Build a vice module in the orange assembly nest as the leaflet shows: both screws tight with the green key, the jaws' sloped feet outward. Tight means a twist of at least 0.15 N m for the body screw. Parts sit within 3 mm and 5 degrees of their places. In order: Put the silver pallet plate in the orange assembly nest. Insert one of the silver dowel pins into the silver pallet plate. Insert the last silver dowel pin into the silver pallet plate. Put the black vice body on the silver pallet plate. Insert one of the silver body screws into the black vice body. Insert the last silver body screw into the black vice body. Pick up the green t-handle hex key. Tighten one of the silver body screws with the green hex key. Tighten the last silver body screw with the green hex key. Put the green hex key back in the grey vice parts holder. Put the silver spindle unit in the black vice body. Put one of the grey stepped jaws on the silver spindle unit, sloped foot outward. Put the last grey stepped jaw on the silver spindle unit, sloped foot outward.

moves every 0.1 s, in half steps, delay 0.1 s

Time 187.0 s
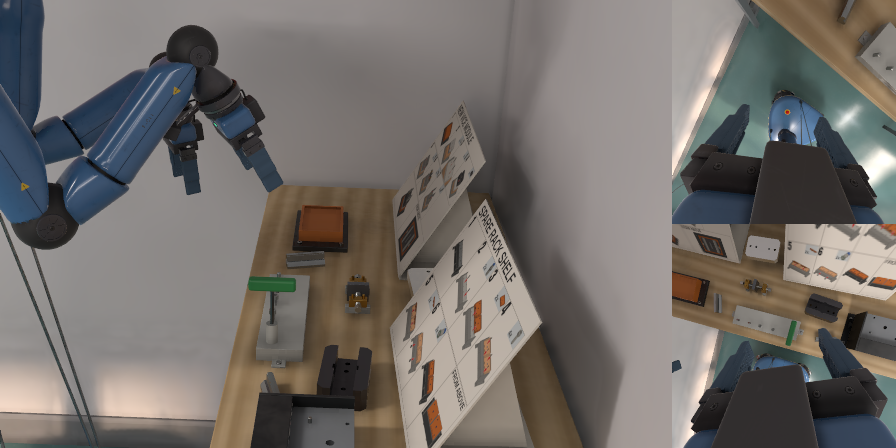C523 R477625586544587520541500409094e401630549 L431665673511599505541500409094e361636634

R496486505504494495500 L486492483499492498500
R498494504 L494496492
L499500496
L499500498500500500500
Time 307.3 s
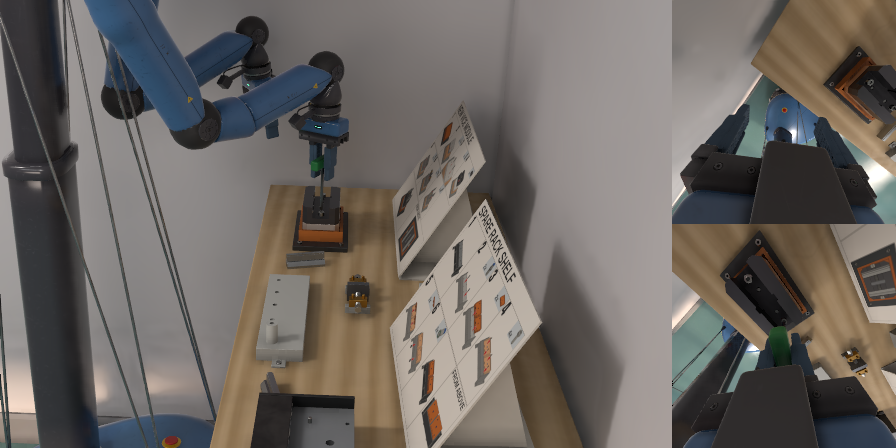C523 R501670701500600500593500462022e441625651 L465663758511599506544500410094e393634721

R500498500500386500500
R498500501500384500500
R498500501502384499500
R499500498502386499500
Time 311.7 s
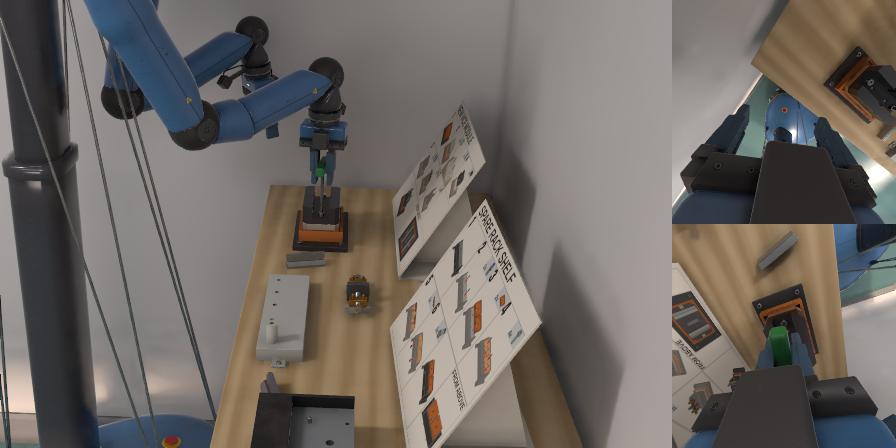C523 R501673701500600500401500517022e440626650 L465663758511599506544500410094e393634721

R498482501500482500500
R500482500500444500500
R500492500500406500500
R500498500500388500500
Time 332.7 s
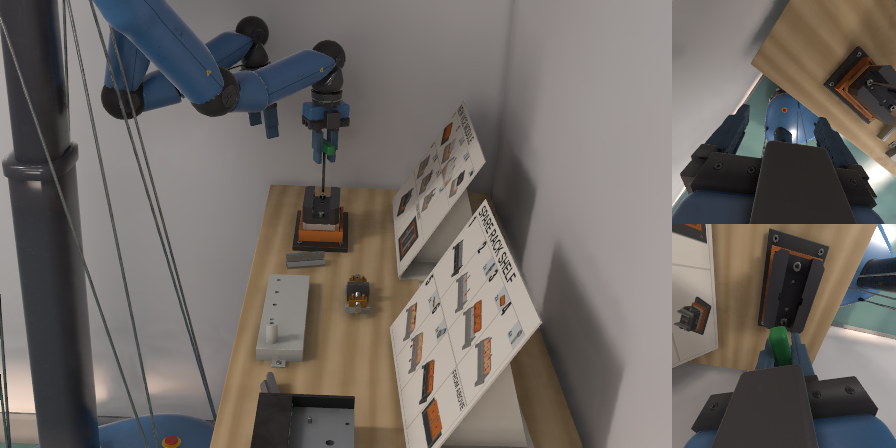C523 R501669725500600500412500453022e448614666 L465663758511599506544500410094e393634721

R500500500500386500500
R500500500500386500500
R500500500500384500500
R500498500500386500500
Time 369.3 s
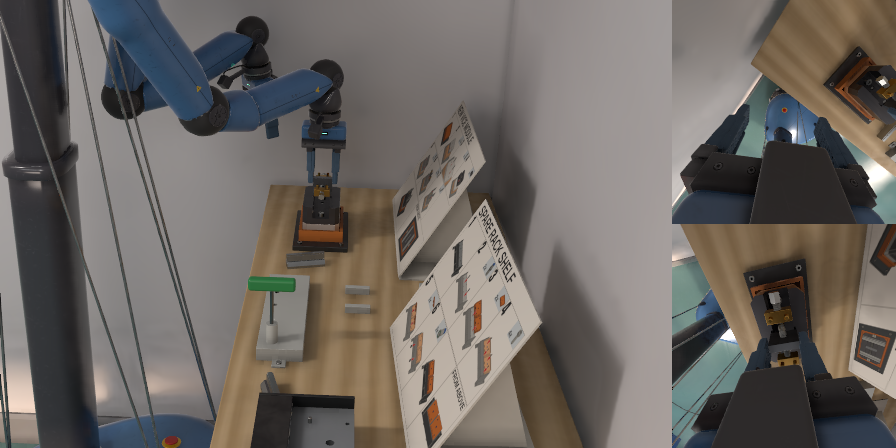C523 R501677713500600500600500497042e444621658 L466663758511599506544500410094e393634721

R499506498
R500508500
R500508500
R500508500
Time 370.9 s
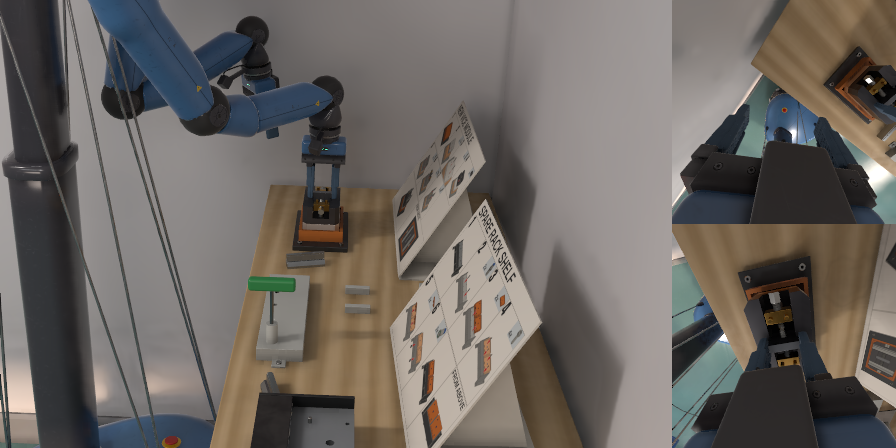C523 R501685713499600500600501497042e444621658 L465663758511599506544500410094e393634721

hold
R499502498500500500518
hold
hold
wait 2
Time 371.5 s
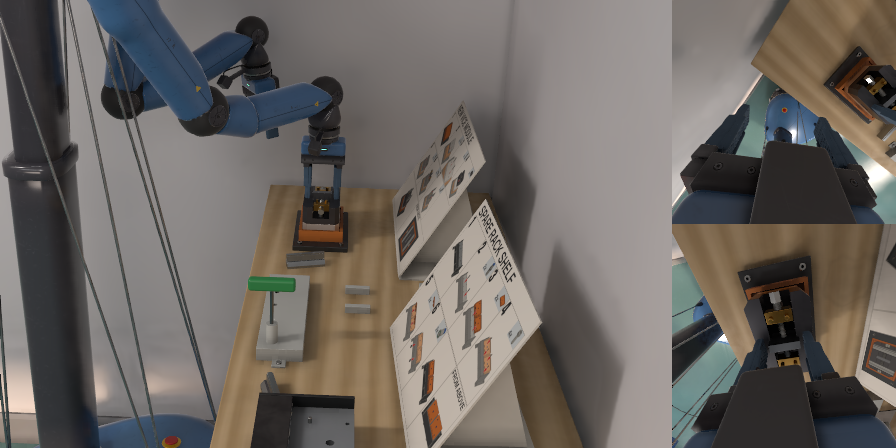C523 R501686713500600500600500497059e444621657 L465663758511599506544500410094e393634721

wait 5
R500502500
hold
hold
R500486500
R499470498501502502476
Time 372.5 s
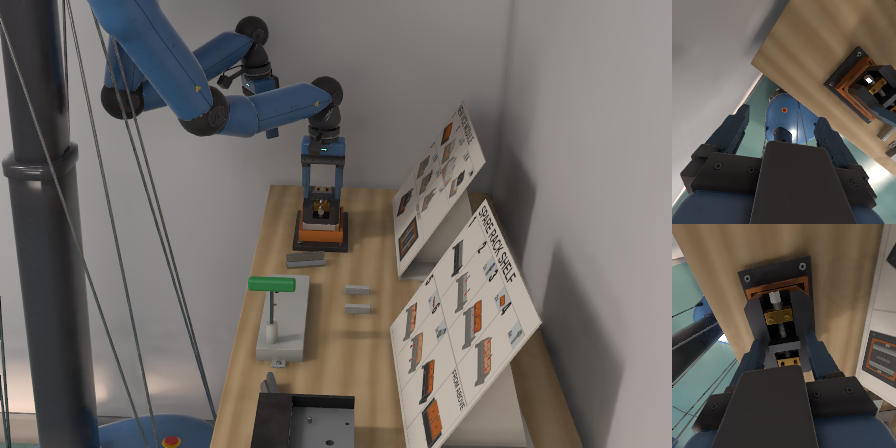C523 R501685713500600500600500497060e444621658 L465663758511599506544500410094e393634721

R498460490501510502500
R496460476500520500500
R490472458500536500500
R489486442500552500500
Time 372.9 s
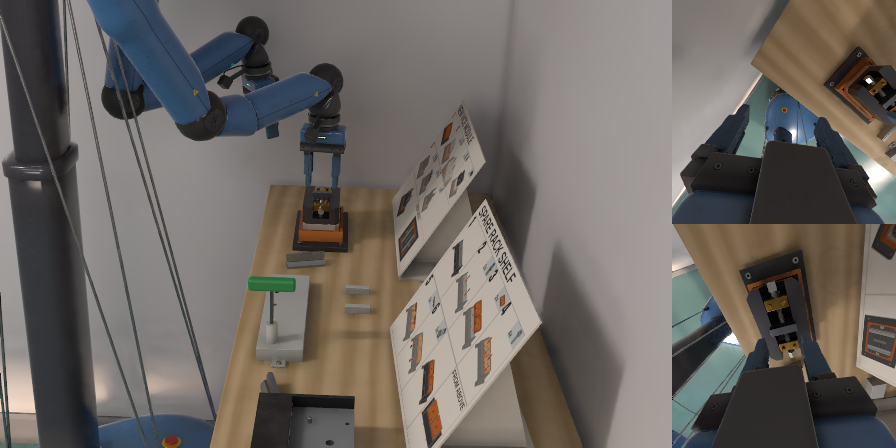C523 R500677708500600501598501481035e441624653 L465663758511599506544500410094e393634721

R487500433500562500500
R486508432498564501500
R486510432498564501500
R488508430498564501500
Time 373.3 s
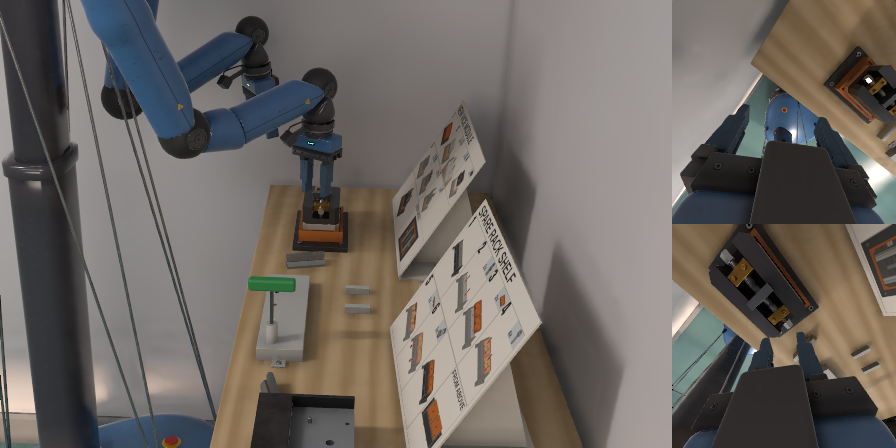C523 R497677693500600501578501438036e435630644 L465663758511599506544500410094e393634721

R485510430500564500500
R486514432500564500500
R488526438498558501500
R489540446498550501500
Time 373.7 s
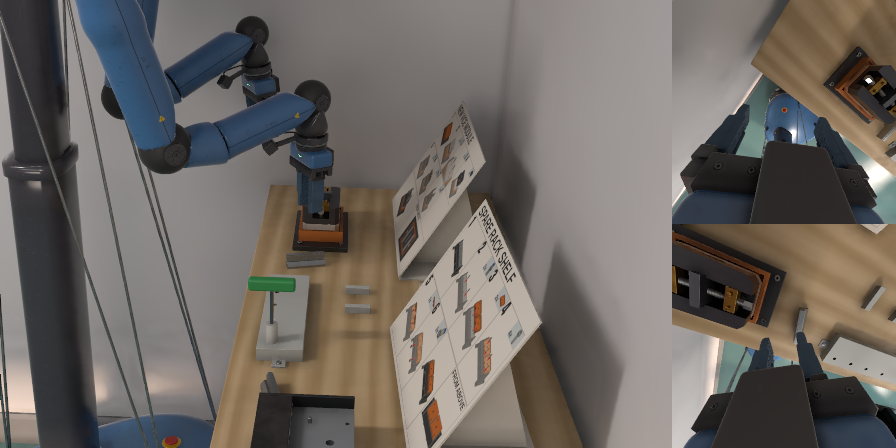C523 R494680680500600501546501411036e429633637 L465663758511599506544500410094e393634721

R492554461499536498500
R496558476499522498500
R498548490500510500500
R499532498
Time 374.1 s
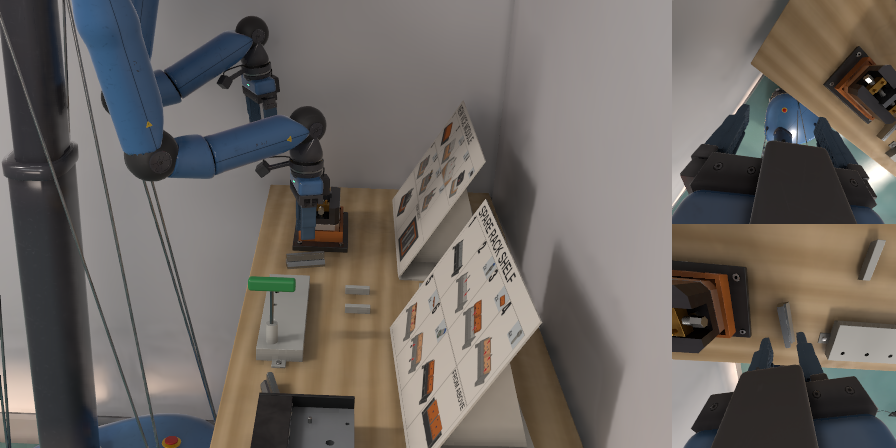C523 R493693672500600500523500403036e423635632 L465663758511599506544500410094e393634721

R500518500500500500500
hold
R500500500
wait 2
R500500500
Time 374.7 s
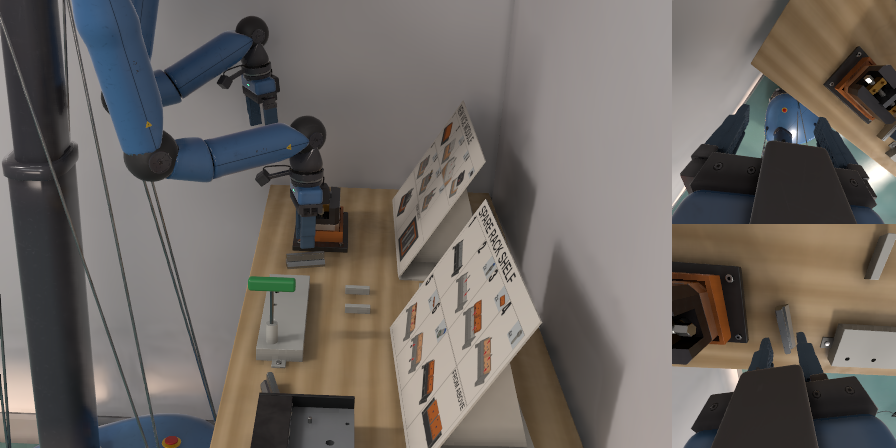C523 R493695672500600500523500403036e423635632 L465663758511599506544500410094e393634721

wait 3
R500510500
R500522500
R500528500
R501530502
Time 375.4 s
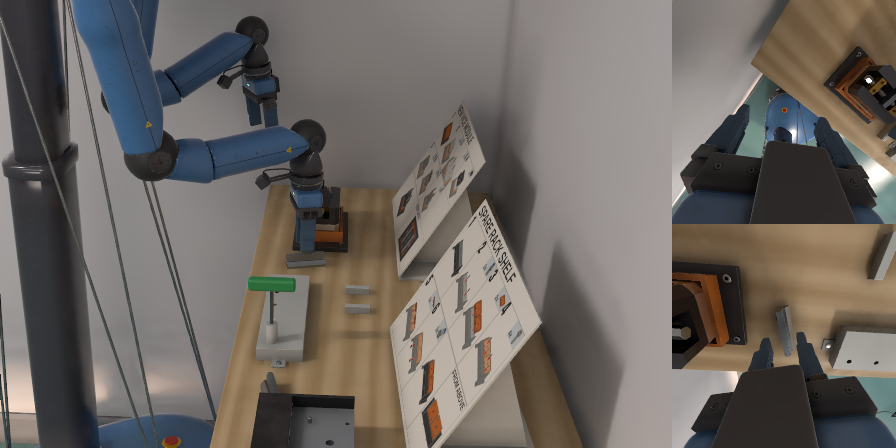C523 R493698672500600500523500403036e424635632 L465663758511599506544500410094e393634721

R501526502
R500518500
R499510498
hold
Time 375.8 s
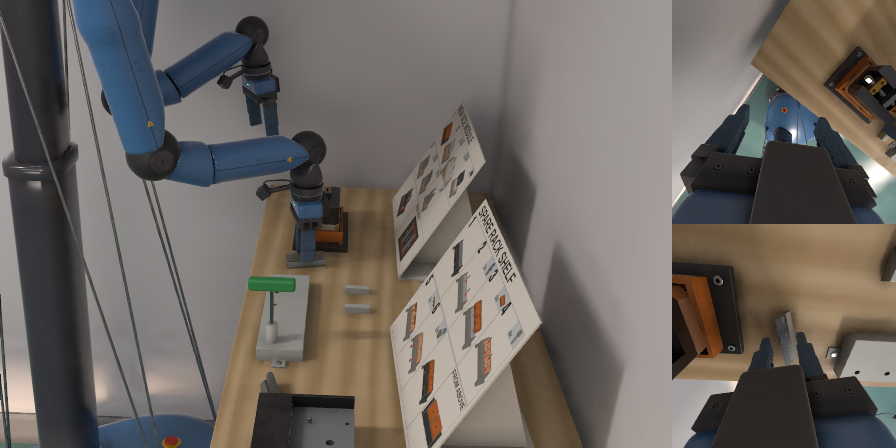C523 R493703672500600500523500403036e424635632 L465663758511599506544500410094e393634721

hold
R500500500500500500464
hold
hold
hold
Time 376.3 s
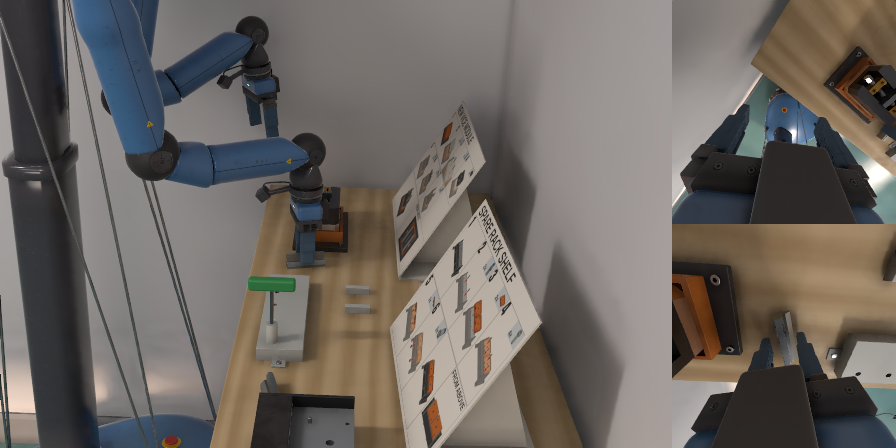C523 R493704672500600500523500403031e424635632 L465663758511599506544500410094e393634721

hold
hold
hold
hold
R500482500
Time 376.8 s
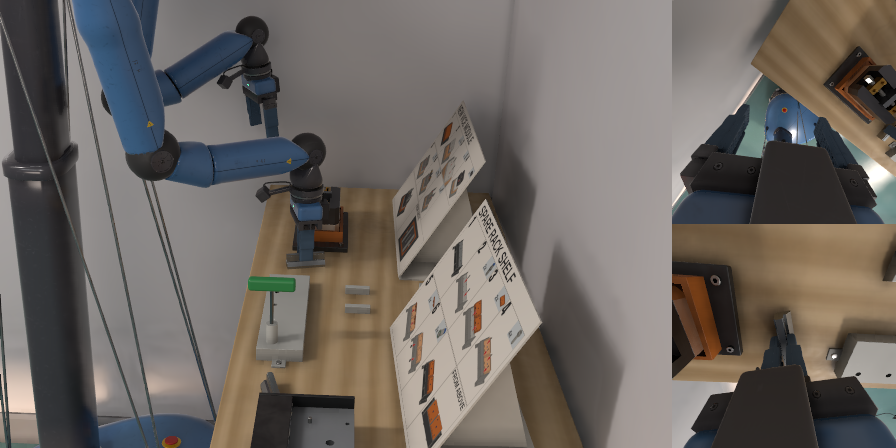C523 R493704672500600500523500403011e424635632 L465663758511599506544500410094e393634721

R501460504500502500500
R505432518500504500500
R507412534500508500500
R512410555500512500500
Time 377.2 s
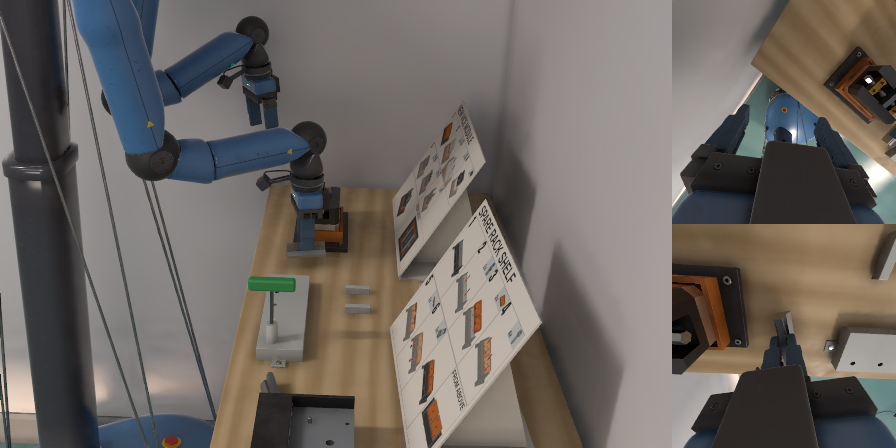C523 R493696674500600500521500402011e424634633 L465663758511599506544500410094e393634721

R516418572500516500500
R521430586498520501500
R523444592500520500500
R520464584500518500500
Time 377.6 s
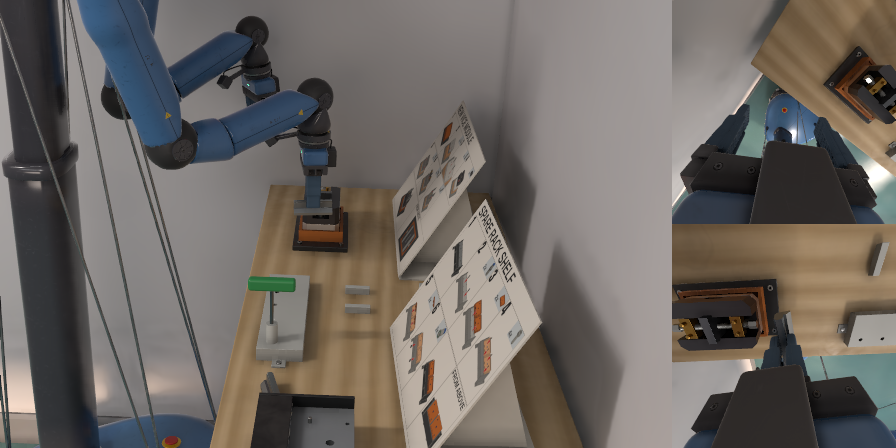C523 R497678689500600500509500400011e433631641 L465663758511599506544500410094e393634721

R516484569501516502500
R511504544503510500500
R504518519502506499500
R499516506
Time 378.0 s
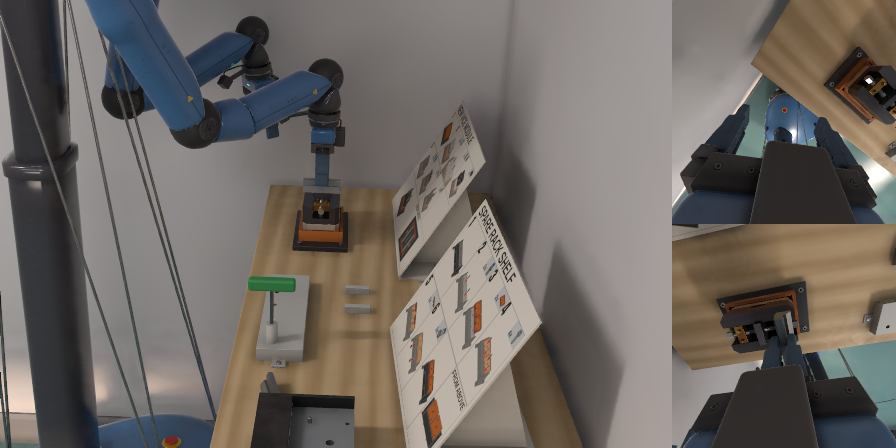C523 R501675704500600500497500400011e441625652 L466663758511599506544500410094e393634721

R500506500
hold
R500500500
hold
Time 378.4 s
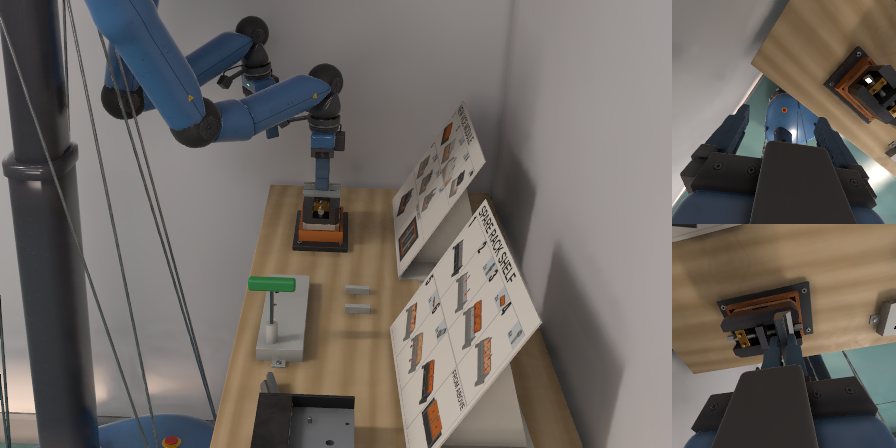C523 R501677704500600500497500400011e441625652 L465663758511599506544500410094e393634721

hold
hold
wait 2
R497500500
R498504501
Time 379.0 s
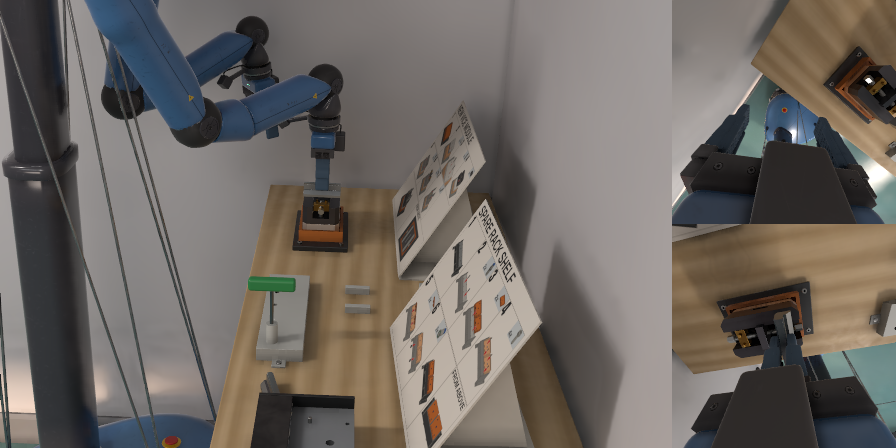C523 R501677704500600500497500400011e441625652 L465663758511599506544500410094e393634721

R498508501
R498508501
R498510501
R500510500
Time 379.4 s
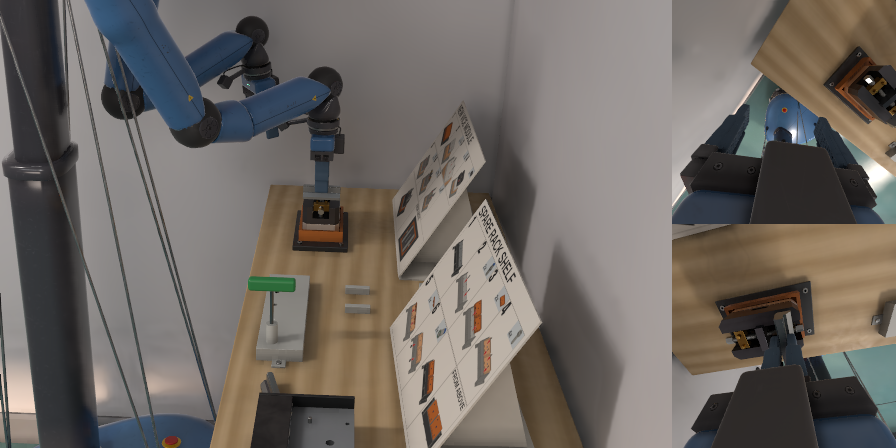C523 R500679705500600500497500400011e440625652 L465663758511599506544500410094e393634721

R500508500
R500508500
R500510500
R500508500
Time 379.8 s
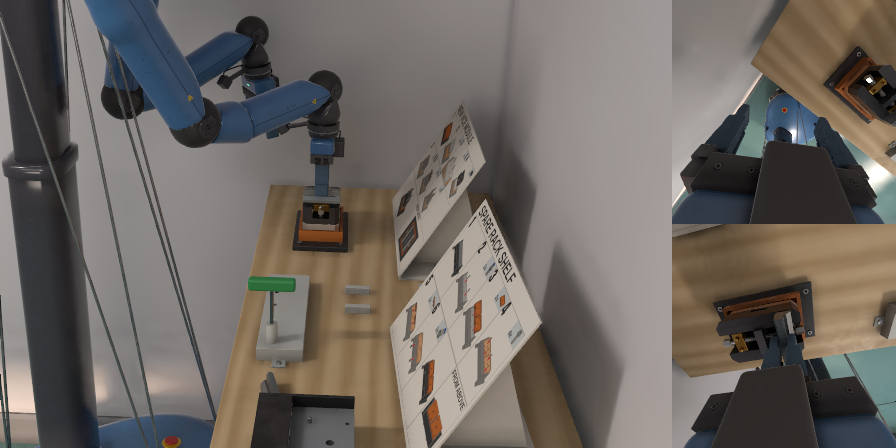C523 R500681705500600500497500400011e440625652 L465663758511599506544500410094e393634721

hold
R500498500
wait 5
R497500500500500500517
hold
hold
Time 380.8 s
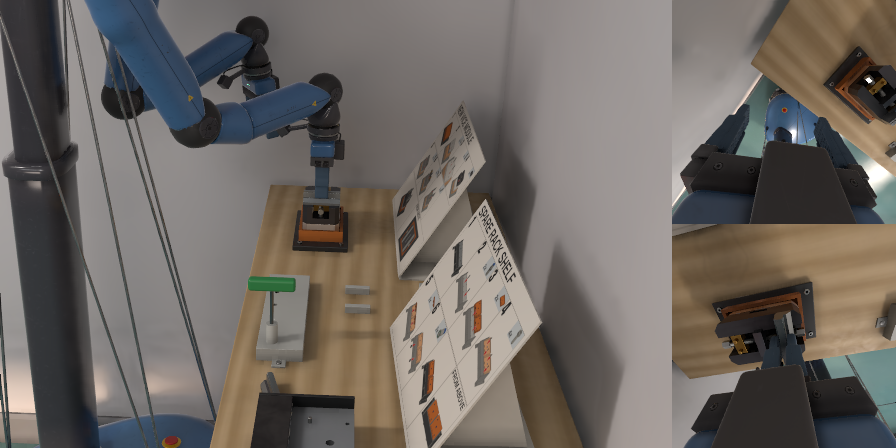C523 R500682705500600500497500400011e440625652 L465663758511599506544500410094e393634721

hold
hold
hold
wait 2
R500482500
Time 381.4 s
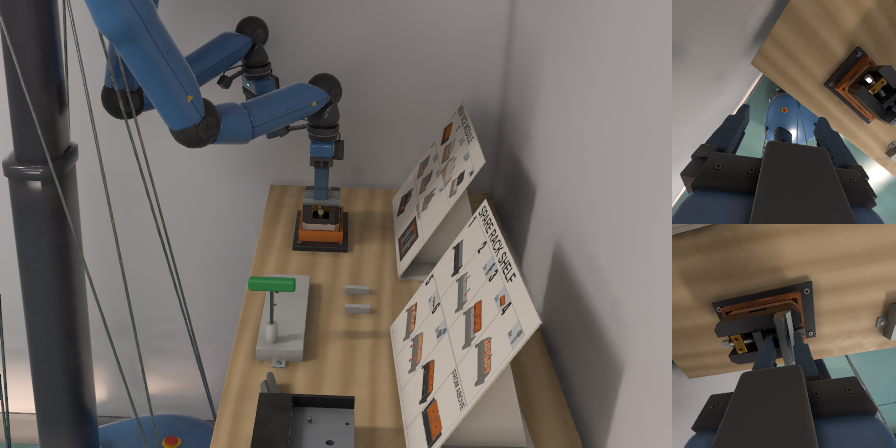C523 R500682705500600500497500400028e440625652 L465663758511599506544500410094e393634721

R500466497500498500508
R503460483500494500500
R504462463500488500500
R507474437500476500500
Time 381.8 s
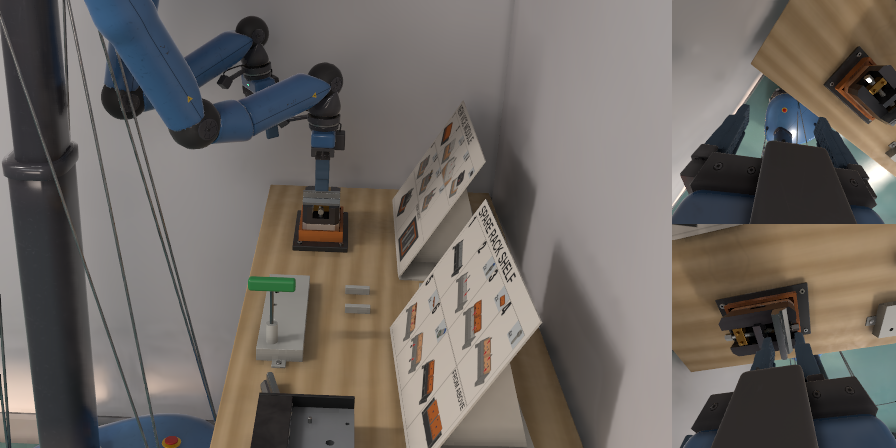C523 R501674701500600500502500400036e440626650 L465663758511599506544500410094e393634721

R510488410498468501500
R510500395498464501500
R510508393500462500500
R510512393500460500500
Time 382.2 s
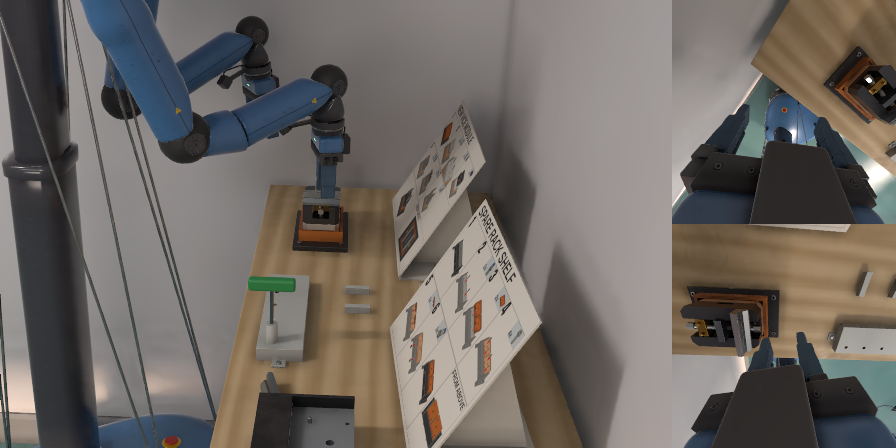C523 R503673682500600500524500403036e437629642 L465663758511599506544500410094e393634721

R512512394498460501500
R512512394497462500500
R513512393499462498500
R513512393499460498500
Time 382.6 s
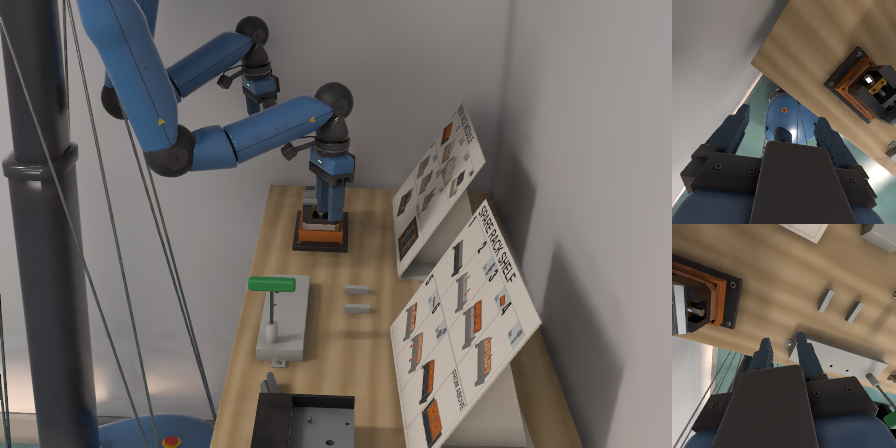C523 R505676656500600501555501417036e431633630 L465663758511599506544500410094e393634721

R512510394497460500500
R512510394498462501500
R512512394498462501500
R512512392499462498500
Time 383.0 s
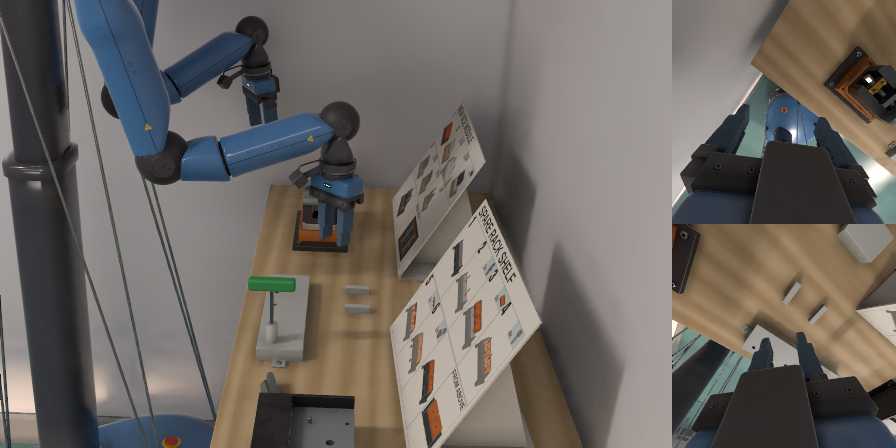C523 R508678635500600501575501434036e430634626 L465663758511599506544500410094e393634721

R512512392499462498500
R512512394497460500500
R513510393497460500500
R513510393498462501500
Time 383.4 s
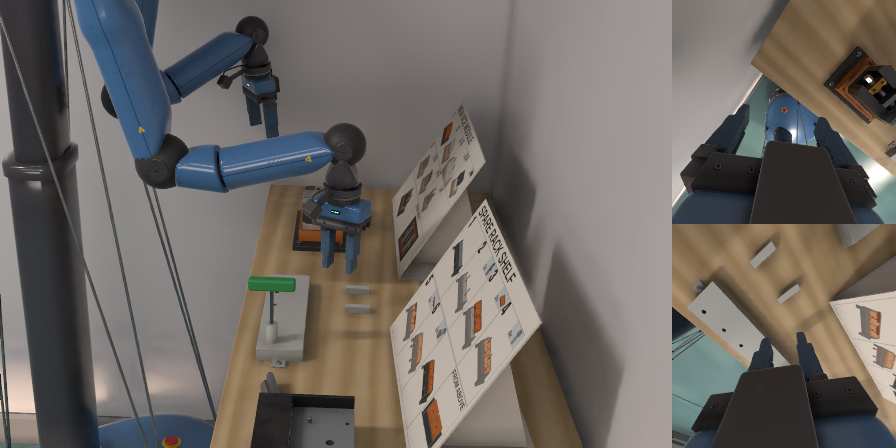C523 R510681609500600500593500462036e432633619 L465663758511599506544500410094e393634721

R513510393500462500500
R512510392499460498500
R513510393497460500500
R513510393497462500500
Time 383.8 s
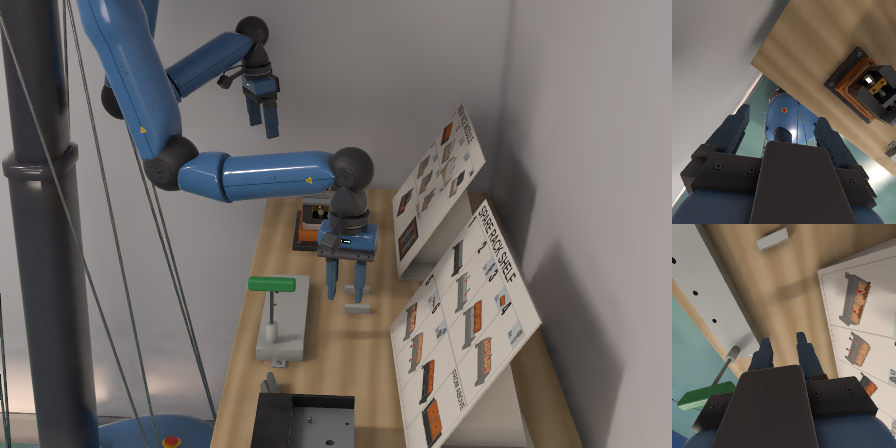C523 R513683585500600500600500491036e438631612 L465663758511599506544500410094e393634721

R512510394499462498500
R501510400499464498500
R485508405497468500500
R458504422497476500500
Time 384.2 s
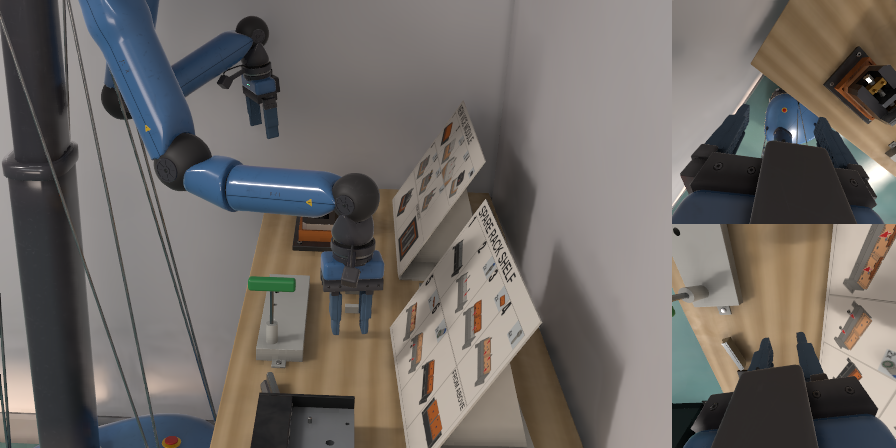C523 R513686566500600500599500515036e442628604 L466663758511599506544500410094e393634721

R430502439500484500500
R410504455
R403508470
R413520480
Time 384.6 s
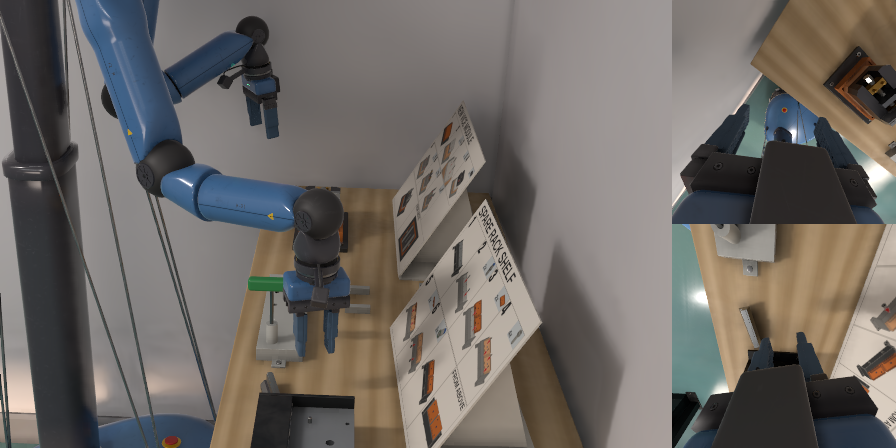C523 R497687553500600501597500525036e435630601 L465663758511599506544500410094e393634721

R433532484498500501500
R460534489
R484530494
R496520498
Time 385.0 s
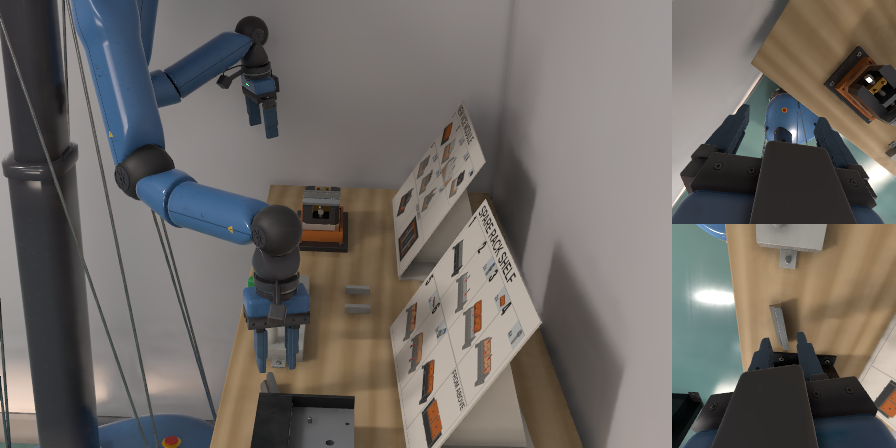C523 R484693550500600500597500525036e426633605 L465663758511599506544500410094e393634721

R500508500
hold
hold
hold
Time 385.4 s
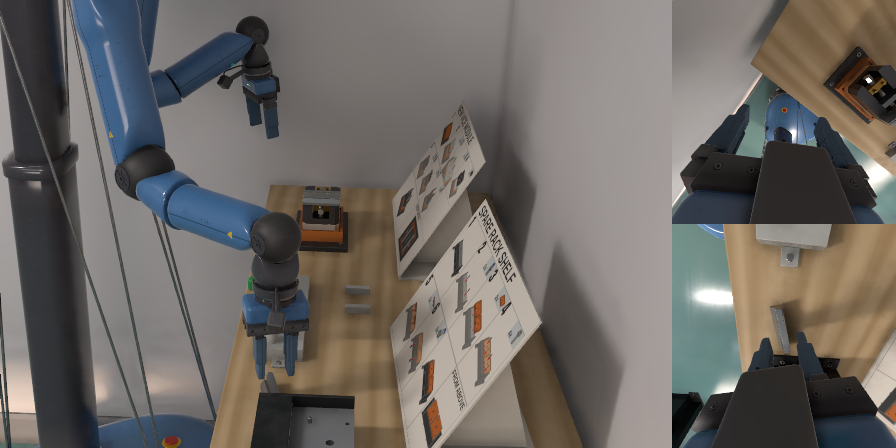C523 R484695550500600500597500525036e426633605 L465663758511599506544500410094e393634721

hold
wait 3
R498512501
R498522501
R498530501
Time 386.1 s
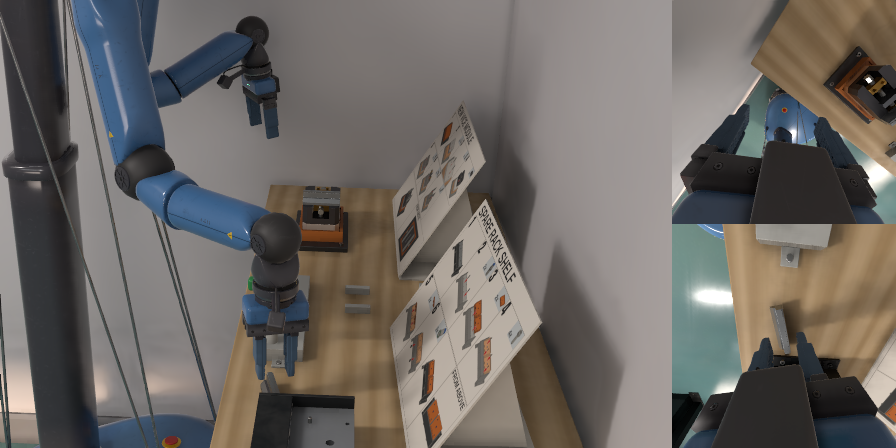C523 R484696550500600500597500525036e426633605 L465663758511599506544500410094e393634721

R500532500
R500528500
R500518500
R500510500
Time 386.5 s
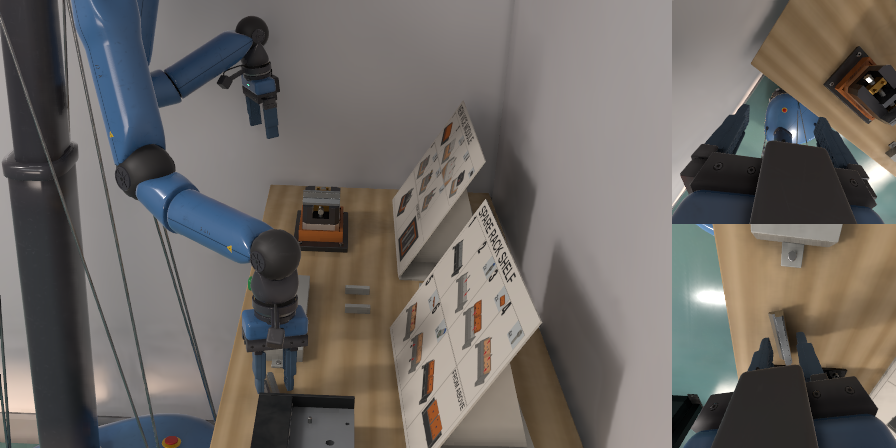C523 R484703550500600500597500525036e426633604 L465663758511599506544500410094e393634721

R500504500
hold
hold
R500500500500502500464
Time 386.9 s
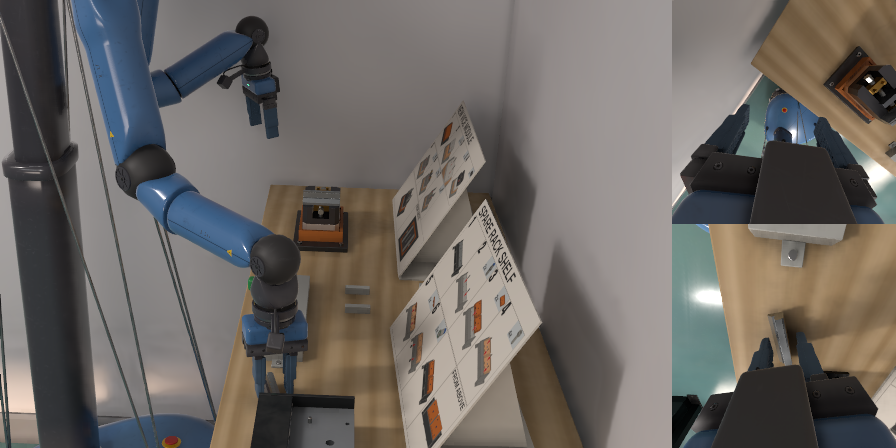C523 R484704550500600500597500525036e426633604 L465663758511599506544500410094e393634721

hold
hold
hold
hold
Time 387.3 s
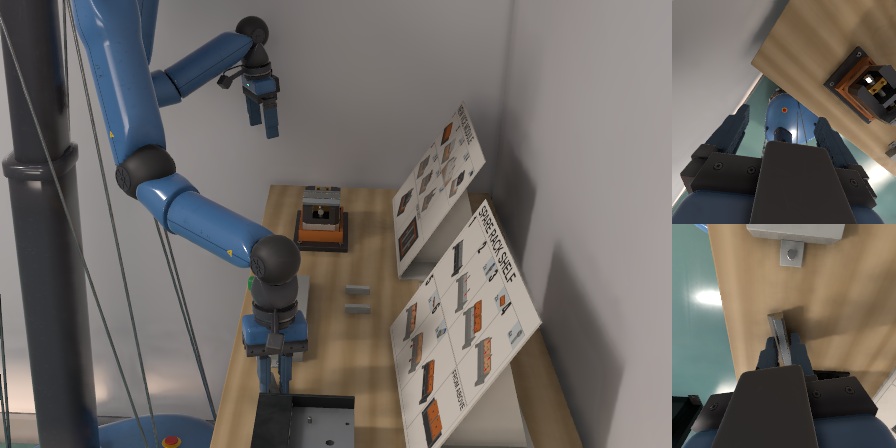C523 R484704550500600500597500524014e426633604 L465663758511599506544500410094e393634721

hold
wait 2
R501484502
R510470503
R535462508
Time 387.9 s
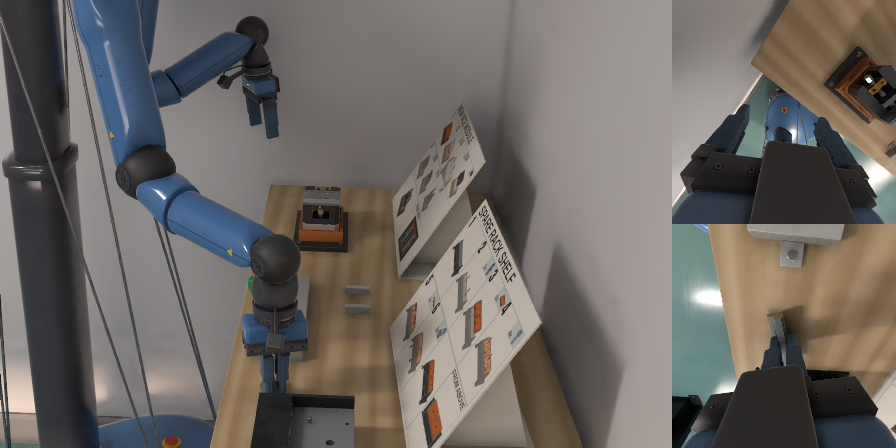C523 R484703550500600500597500524011e426633604 L465663758511599506544500410094e393634721

R561462514
R584474522
R596488528
R594492540500504500500
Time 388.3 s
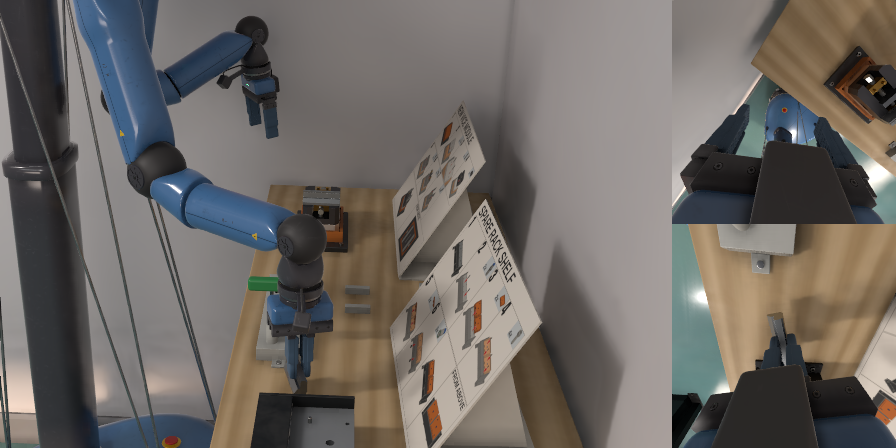C523 R499696554500600500597500524011e437629601 L465663758511599506544500410094e393634721

R578488553499512498500
R550484572500520497500
R525480588502524499500
R504478597500528500500
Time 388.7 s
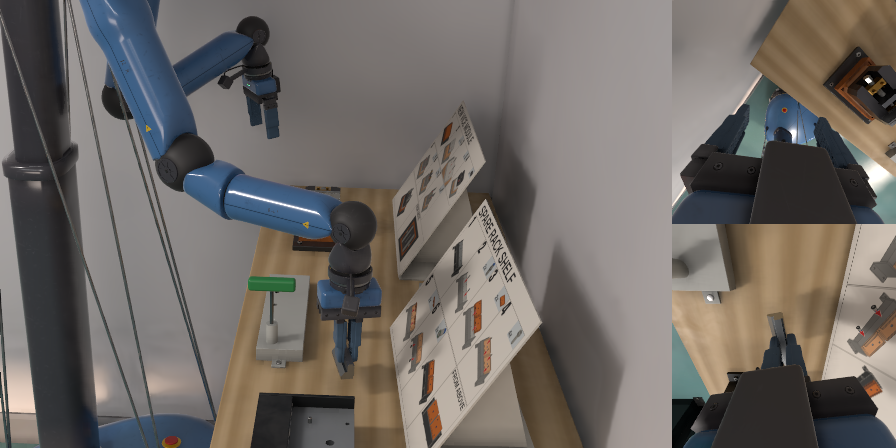C523 R514694567500600500599500513011e442628605 L466663758511599506544500410094e393634721

R493478602500532500500
R489478603502534499500
R489478603502534499500
R490478605501534502500
